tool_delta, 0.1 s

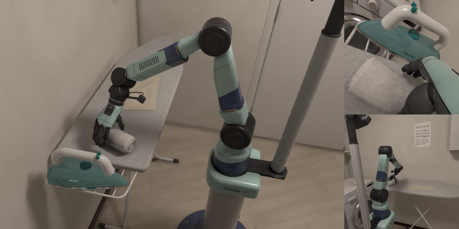R -207 839 841, 0 100 0, -52 0 -85, 96, tips 15 -12 123, 21 104 125, 4 106 125, -12 107 122, -28 103 103. Camera 1762, 2 65 76, 100 -3 0

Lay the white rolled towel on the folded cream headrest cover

R500500502500500500500t500500500i500502499m500501500r500500500l500501499
